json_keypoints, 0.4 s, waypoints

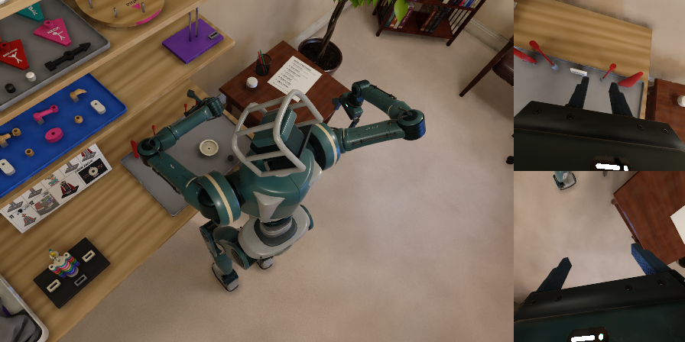R 169 -518 226, 0 0 -100, 99 -17 0, 110. L 531 47 193, 61 17 -78, 27 -96 0, 38. Base. Camera -331 508 1553, 31 -36 -88, -54 -83 15
{"right": {"points": [168.6, -517.5, 346.0, 104.8, -506.4, 225.9, 232.9, -528.8, 226.2]}, "left": {"points": [458.2, 26.7, 286.6, 538.6, 19.2, 193.2, 523.1, 75.1, 193.4]}, "base": [0.0, 0.0, 0.000]}

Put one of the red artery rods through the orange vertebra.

{"right": {"points": [168.6, -517.6, 346.1, 104.9, -506.3, 225.9, 232.9, -528.7, 226.3]}, "left": {"points": [488.3, 9.3, 265.9, 576.7, 6.3, 180.8, 563.3, 56.5, 180.9]}, "base": [-0.1, 0.1, 0.000]}
